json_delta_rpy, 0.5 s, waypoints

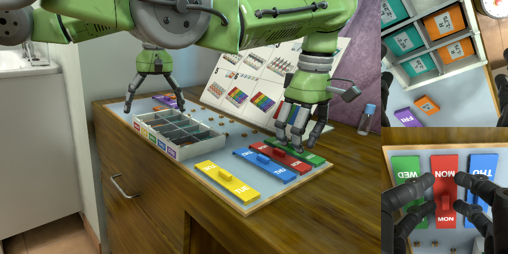R 577 -274 69, 0 0 -100, -100 0 0, 20, tips 18 -18 147, 18 18 147, -18 18 146, -18 -18 146. L 431 68 73, 0 0 -100, -91 42 0, 126, tips 18 74 147, 18 -72 147, -18 -72 147, -18 73 147. Base. Camera 81 -541 309, 57 73 -39, 80 -60 4

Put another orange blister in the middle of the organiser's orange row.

{"right": {"position": {"x": 0.0, "y": 0.1, "z": -0.1}, "rotation": {"roll": 0.0, "pitch": 0.0, "yaw": -0.5}, "thumb": {"thumb_x": 0.0, "thumb_y": 0.7, "thumb_z": -0.3}, "index": {"index_x": 0.0, "index_y": 0.1, "index_z": -0.1}, "middle": {"middle_x": 0.0, "middle_y": 0.3, "middle_z": 0.1}, "ring": {"ring_x": 0.0, "ring_y": -0.3, "ring_z": 0.1}}, "left": {"position": {"x": 51.0, "y": 51.1, "z": 0.3}, "rotation": {"roll": 0.1, "pitch": 0.2, "yaw": 21.4}, "grip": 0.79, "thumb": {"thumb_x": 0.1, "thumb_y": -15.9, "thumb_z": 0.2}, "index": {"index_x": 0.0, "index_y": 16.6, "index_z": 0.2}, "middle": {"middle_x": 0.0, "middle_y": 16.8, "middle_z": 0.3}, "ring": {"ring_x": 0.0, "ring_y": -15.6, "ring_z": 0.3}}, "base": {"forward": 0.1, "left": 0.1, "turn_left": 0.0}}
